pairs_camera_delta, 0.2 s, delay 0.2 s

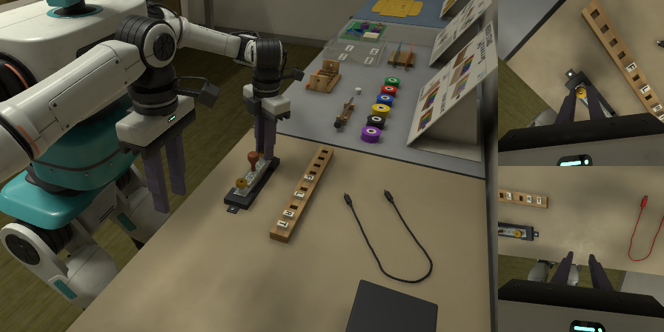R -131 50 670, 1 82 58, -42 52 -74, 39. L 40 -37 1033, 0 82 57, 57 47 -67, 24. Base. Camera 613, 0 -82 -57

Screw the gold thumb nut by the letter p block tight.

R: position x=+0 y=+0 z=+0 rotation rx=+0.0 ry=+0.0 rz=+0.1 | L: grip=+17 | base forward=+0 left=+0 turn_left=+0.0
